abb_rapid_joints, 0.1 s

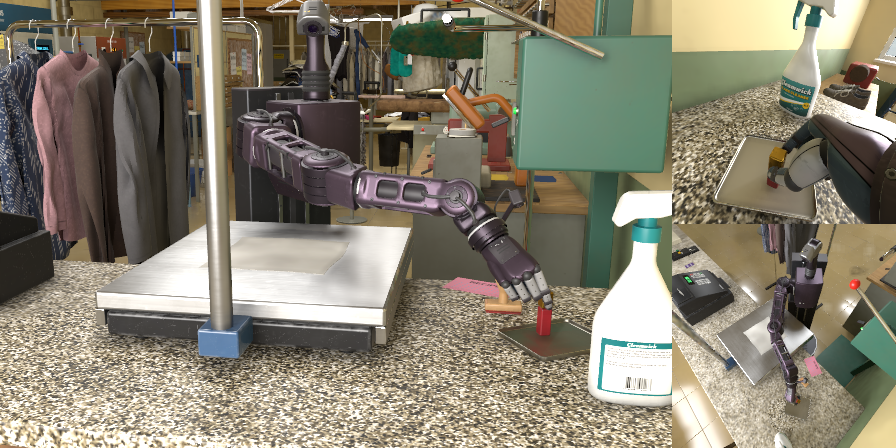R joints 81 10 -79 39 57 -44 74, 753 -41 1010, 23 48 -85, 90 -44 0, 7, tips 14 25 104, 13 51 105, 5 38 53, -9 36 47, -18 35 42. Torso joints 704. Camera 1431 -895 1371, -80 55 -22, 57 82 0
MoveAbsJ [80.6,10.3,-79.4,39.2,57.3,-44.3,73.7], vmax, fine, tool0;
g_MoveTo 7.1;
Set_thumb [13.8,24.8,104.4];
Set_index [13.0,51.3,105.4];
Set_middle [5.1,37.6,52.7];
Set_ring [-8.9,36.4,46.9];
Set_little [-18.5,35.5,42.3];
Set_torso [704.1];

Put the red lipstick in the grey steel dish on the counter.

g_MoveTo 10.5;
Set_thumb [13.8,21.6,104.4];
Set_index [13.0,54.2,105.4];
Set_middle [5.0,37.7,52.7];
Set_ring [-9.1,36.6,46.9];
Set_little [-18.2,35.5,42.2];
